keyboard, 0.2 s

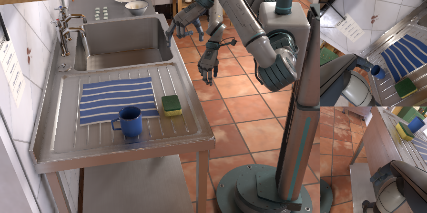R 190 859 1383, 12 99 9, -54 15 -83, 45, tips 15 18 122, 24 78 123, 7 78 123, -9 31 78, -18 32 70. L 54 527 1104, 0 100 0, 98 0 20, 93, tips 15 10 122, 23 -103 119, 6 -105 123, -9 -32 82, -20 -33 75. Camera 1720, -3 59 81, 100 5 0

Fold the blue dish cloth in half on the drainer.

R> a3 r4 e1 j1 x8 thumb 0 5 0 index 0 -5 0 middle 0 -6 0 L> x12 thumb 0 -12 0 index 0 11 3 middle 0 12 0 ring 1 0 -2 little 1 1 -5
